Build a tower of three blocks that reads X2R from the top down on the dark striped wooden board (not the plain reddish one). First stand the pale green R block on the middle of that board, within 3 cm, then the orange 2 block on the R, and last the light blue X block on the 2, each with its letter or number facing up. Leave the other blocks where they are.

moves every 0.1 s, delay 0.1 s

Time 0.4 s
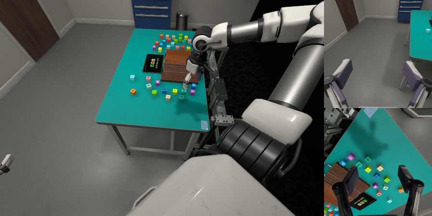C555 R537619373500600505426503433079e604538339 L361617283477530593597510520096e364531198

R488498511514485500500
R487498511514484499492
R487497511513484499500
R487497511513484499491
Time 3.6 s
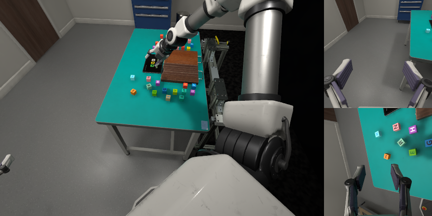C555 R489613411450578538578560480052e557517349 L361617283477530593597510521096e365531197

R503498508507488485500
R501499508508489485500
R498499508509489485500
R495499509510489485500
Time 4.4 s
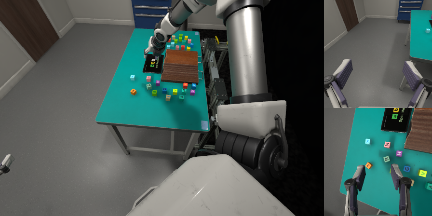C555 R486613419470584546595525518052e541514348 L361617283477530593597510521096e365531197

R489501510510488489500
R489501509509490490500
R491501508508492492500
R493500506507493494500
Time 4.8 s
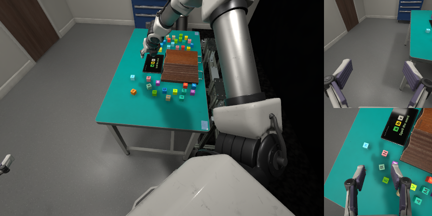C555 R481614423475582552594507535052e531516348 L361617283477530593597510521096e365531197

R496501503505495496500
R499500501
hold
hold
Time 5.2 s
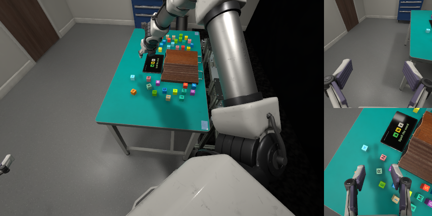C555 R479614425476580555592500540052e528517348 L361617283477529593597510520096e365531197

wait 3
R503499497
hold
R503499497
hold
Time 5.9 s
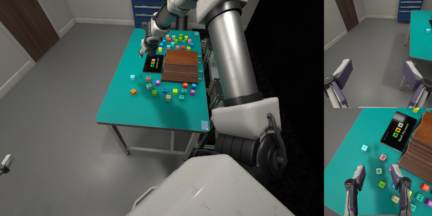C555 R480614425476580555592500540052e528517348 L361617283477529593597510520096e365531197

hold
R501500498
R501501498 L501500499
R501504498e497507501 L501504499e500504504
R501510498e497512501 L501509499e500510504
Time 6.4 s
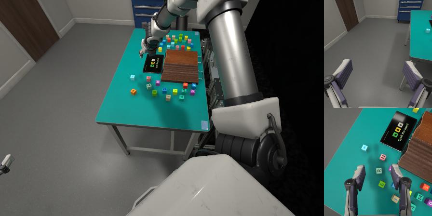C555 R480614425476580555592500540052e528517348 L361617283477529593597510520096e365531197

R501516498e497518501 L501515499e500516503
R501520499e497522501 L501519499e500520504
R502525499e497526502 L501524499e500524506
R502528498e496528502 L501527499e499526508
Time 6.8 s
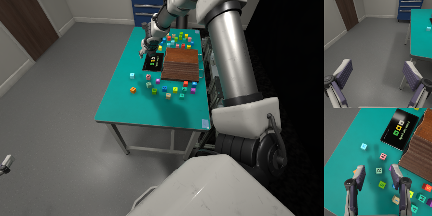C555 R480614425476580555592500540052e528517348 L361617283477530593597510520096e365531197

R502528498e496528502 L501526499e499526508
R501522498e497525501 L501522499e500522505
R501521498e497524501 L501520499e500521504
R501520498e497523500 L501519499e501521503
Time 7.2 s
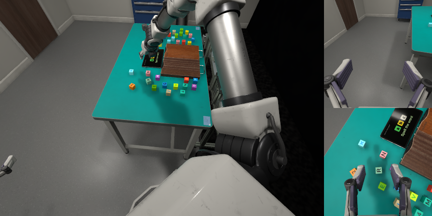C555 R480616425476580555592500540052e528518349 L361619282477529593597510520096e364532199

R501522498e497525501 L500521499e500522504
R501521499e498524501 L500521499e500522504
R501521498e498523501 L501520499e500521504
R502520498e498523501 L501519499e501521503
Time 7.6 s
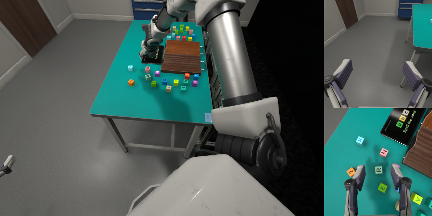C555 R480616425476580555592500540052e527518349 L361619283477529593597510520096e364532199

R502522498e498524501 L501521499e500522504
R502521499e498525501 L501521499e500522504
R501523499e497525501 L501522500e500522505
R501522499e497525501 L500521500e501522504
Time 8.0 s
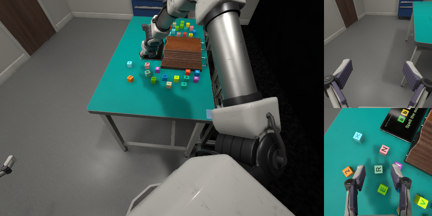C555 R480616425476580555592500540052e528518349 L361619282477529593597510520096e364532199

R501522498e497525501 L501521499e500522503
R501521498e497524500 L501521499e500522502
R501521498e498524500 L501521499e500522503
R501523498e497525501 L500522499e500523504
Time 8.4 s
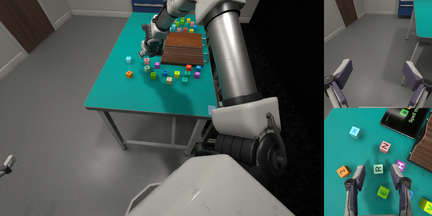C555 R480616425476580555592500540052e528518349 L361619283477529593597510520096e364532199

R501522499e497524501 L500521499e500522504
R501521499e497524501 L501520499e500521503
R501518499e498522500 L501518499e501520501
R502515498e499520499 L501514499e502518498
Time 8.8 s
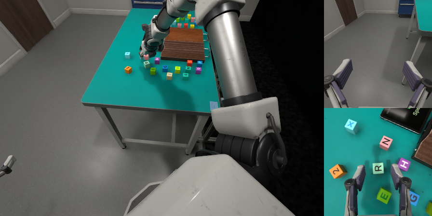C555 R480616425476580555592500540052e527518349 L361619283477529593597510520096e364532199

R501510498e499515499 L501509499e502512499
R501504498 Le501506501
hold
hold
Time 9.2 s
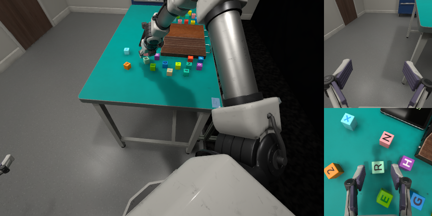C555 R480614425476580555592500540052e528517348 L361617283477529593597510521096e365531197

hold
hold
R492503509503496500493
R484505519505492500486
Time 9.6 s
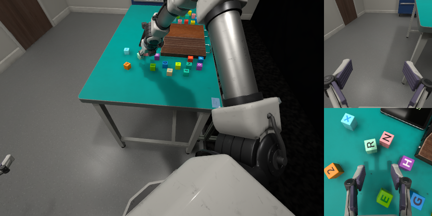C555 R480614425476580555592500540052e528517348 L361617283477529593597510521096e365531197

R481509522506491499500
R484508519506492500500
R490505511504495500500
hold
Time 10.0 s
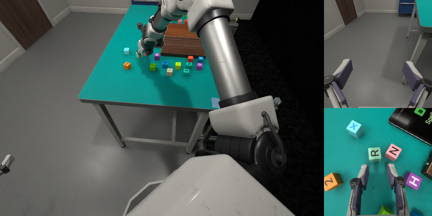C555 R473617432471576558587496549038e523524351 L361617282477530593597510520096e365531197

hold
hold
hold
hold
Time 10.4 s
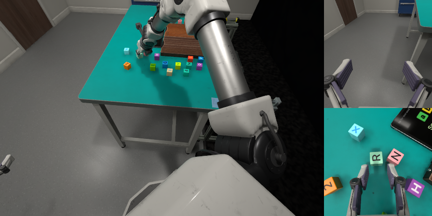C555 R472617434470575558586496551038e522525352 L361617282477529593597510520096e365531197

R501500499500500500497
R500501499
R499503500500499501500
R499505500
R499505500
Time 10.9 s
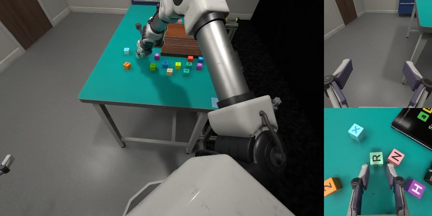C555 R472618434469575558586496551035e521526352 L361617282477529593597510520096e365531197

R499505500
R499504500
R500505500
R500505500
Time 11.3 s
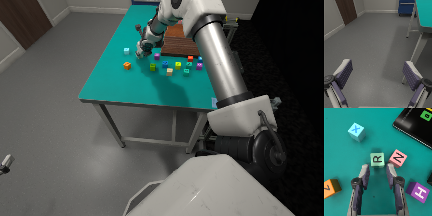C555 R471620435469575558586496551035e520528353 L361617282477529593597510520096e365531197

R500505500
R500504500
R500505500
R500505500
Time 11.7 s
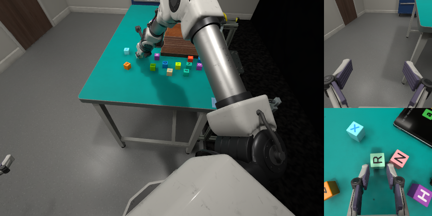C555 R470622436469575558586496551035e519529353 L361617282477529593597510520096e365531197

R500505500
R500504500
R501503499
hold
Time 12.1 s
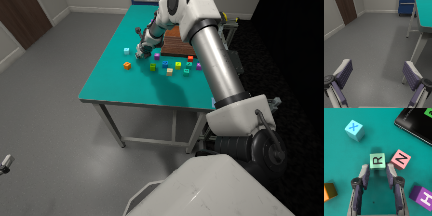C555 R470624436469575558586496551035e519531354 L361617282477529593597510520096e365531197

hold
R501500498500500500465
hold
hold
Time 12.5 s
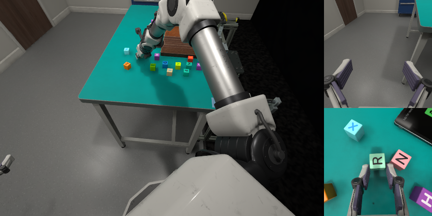C555 R470624437468575558586496551030e518532354 L361617282477529593597510520096e365531197

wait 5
R501500497
hold
hold
R502492495
R503482493
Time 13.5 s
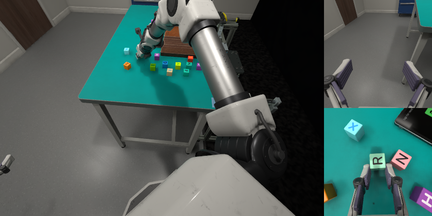C555 R470624437469575558586496551029e518532354 L361617282477529593597510520096e365531197

R505467492501501501500
R510460493502502501500
R525463500501506501500
R541475508499511500500
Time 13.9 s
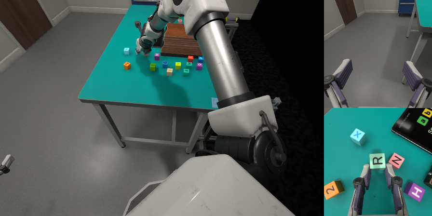C555 R471614435469574559586497550029e522524351 L361617282477529593597510520096e365531197

R553488515498513500500
R556497518498514499500
R557503519498514499500
R558505519498514499500
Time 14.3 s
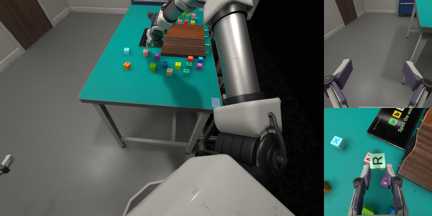C555 R486607439476575561592498539029e536520352 L361617282477529593597510520096e365531197

R557506519499514500500
R557506519500513500500
R557505519500513500500
R556505518501513500500
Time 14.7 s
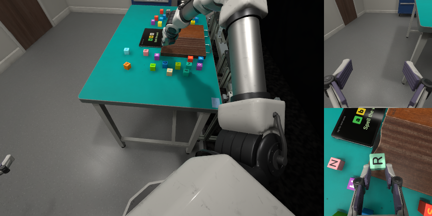C555 R511610447488577563598499520029e549524355 L361617282477529593597510520096e364531197

R553504516501512500500
R547504514502511500500
R537502511502509500500
R528501508502506500500
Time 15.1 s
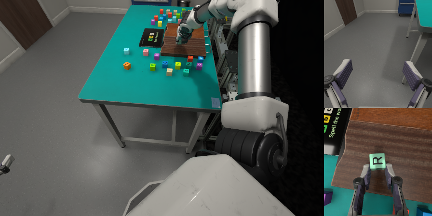C555 R529612453496577564600500506029e559529356 L361617282477529593597510520096e364531197

R516499504501503500500
hold
hold
hold
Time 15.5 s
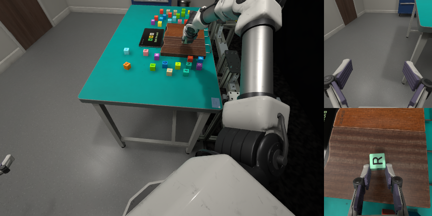C555 R539612456500576566600500499029e563531357 L361617282477530593597510520096e364531197

hold
L500499499
hold
R499498499
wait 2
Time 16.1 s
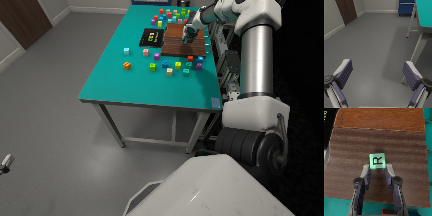C555 R538612457501575566600500499029e563531357 L361617283477530593597510520096e364531197

hold
R501504503
R501509507
R501513506
R500512503
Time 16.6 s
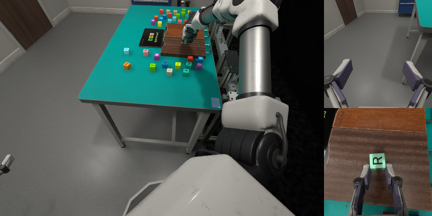C555 R538613458501576566600500499029e561533358 L361617283477529593597510520096e364531197

R500509500
R500506498
hold
R501501498
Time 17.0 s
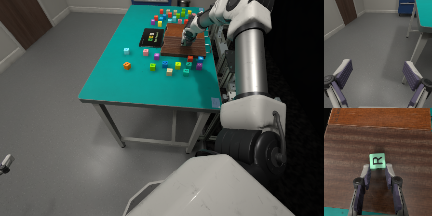C555 R538618459501575566600500499029e559536359 L361617283477530593597510520096e364531197

hold
hold
R500499499500500500500
hold
hold
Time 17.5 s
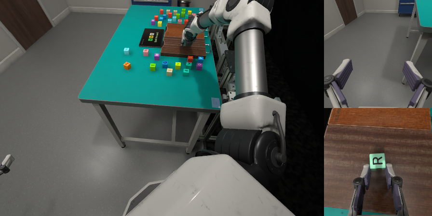C555 R538618459501575566600500499029e559536359 L361617283477529593597510520096e364531197

hold
R501499498500500500519
hold
hold
hold
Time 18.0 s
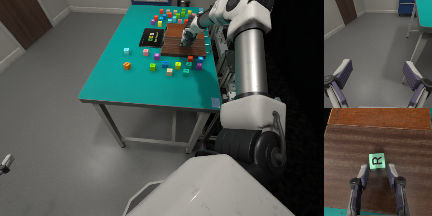C555 R538618459501575566600500499039e559536359 L361617283477530593597510520096e364531197

R500498498
R499489494500501500500
R498478489
R489469482500498498500
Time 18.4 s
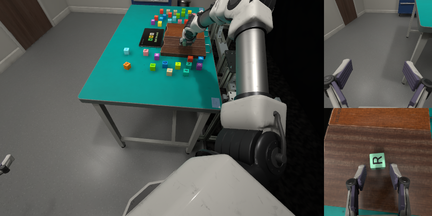C555 R538616458501575566600500498048e560535359 L361617282477530593597510520096e364531197

R477468476501495496500
R462475474502490496500
R453485474502486498505
R449494474502483499500
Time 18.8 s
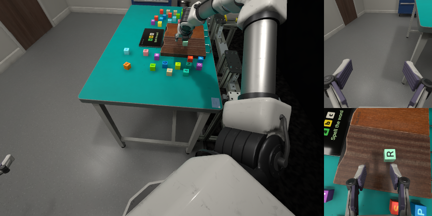C554 R528605450498574567600495507048e561525354 L361617283477529593597510520096e364531197

R447498473502482500500
R448500473502482501500
R448501473501481502500
R448502472500480503500
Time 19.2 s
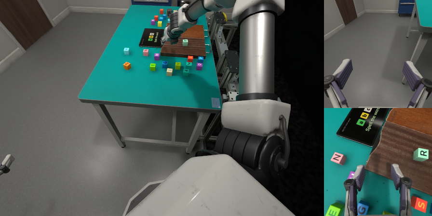C555 R507604440483572567595494530053e554519351 L361617283477530593597510520096e364531197

R448503472499480503503
R449503471499480502500
R450504471498479502496
R451504471497479502500
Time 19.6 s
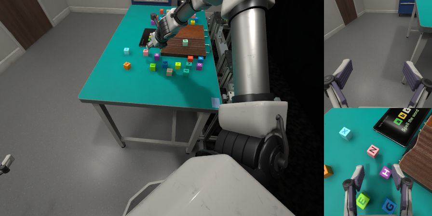C555 R487605430465572560585497553056e545516349 L361617283477530593597510521096e365531197

R452506472496480502500
R454509472495480501500
R456512473494480499500
R460517476494482497500
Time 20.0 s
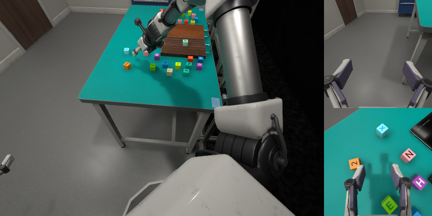C555 R471607421451573548570500571052e533515348 L361617283477530593597510521096e365531197

R463519481496485496500
R472521489497490495500
R482520494499493496500
R492514498499496497500
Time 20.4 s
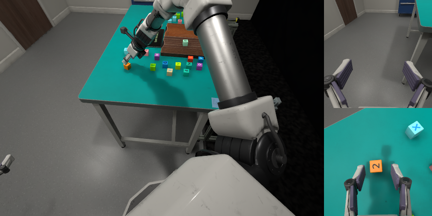C555 R456616414448579532554501584052e520520348 L361617283477530593597510521096e365531197

hold
R500500500500500500500
hold
hold
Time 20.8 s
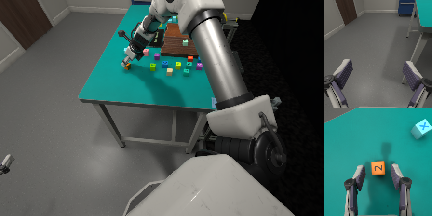C555 R454618414449580531552500585052e516522348 L361617282477529593597510521096e365531197

hold
R500502500
R500504500
R499505501501499501500
R499505501
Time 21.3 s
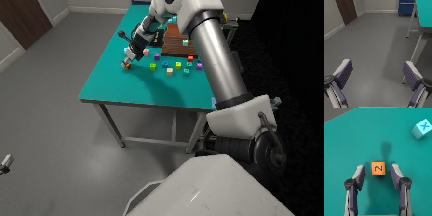C555 R454619414449580531552500585052e516523348 L361617283477529593597510520096e365531197

R499505501
R499505500
R499505500
R500505500
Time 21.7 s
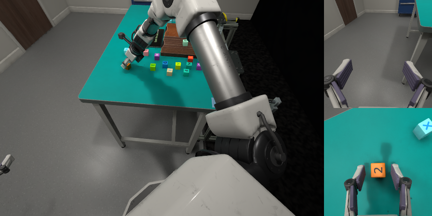C555 R453621415448580531551500586052e515525349 L361617283477529593597510520096e365531197

R500505501
R500504500
R500502500
hold
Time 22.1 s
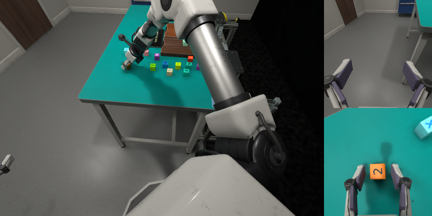C555 R453624415448580531551500586052e514527350 L361617283477529593597510520096e365531197

hold
R501499499500500500460
R501499499500500500460
R501499499500500500460
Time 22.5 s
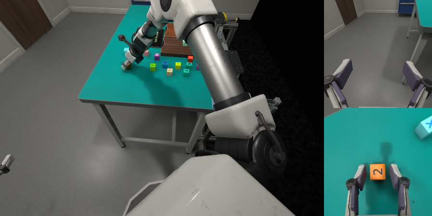C555 R452624415448580531551500586039e514527350 L361617283477529593597510520096e365531197

R501500499500500500490
R501500499500500500490
R501500499500500500490
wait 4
R502484499501500502500
R505469500503502504500
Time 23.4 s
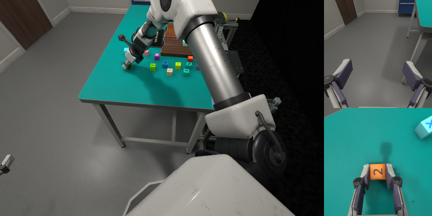C555 R452623415448580531552500586029e514527350 L361617283477529593597510520096e365531197

R516460508504507506500
R529464516505513506500
R541473524505517505500
R547483526504519503500
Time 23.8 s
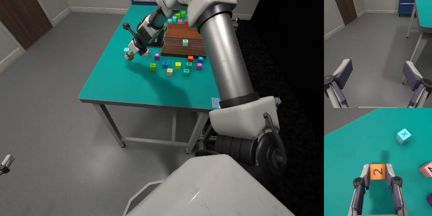C554 R460609420447574542561500579029e522519348 L361617283477529593597510520096e365531197

R551491526503521501500
R553494526503522499500
R555496525502522497500
R556498524500521497500
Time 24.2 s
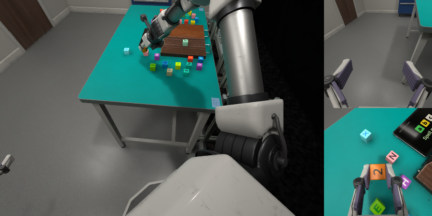C555 R480605430459571558580498560029e536516349 L361617283477529593597510520096e365531197

R557499524498521497500
R559498525497521497500
R559497524497521497500
R558497523496520497500
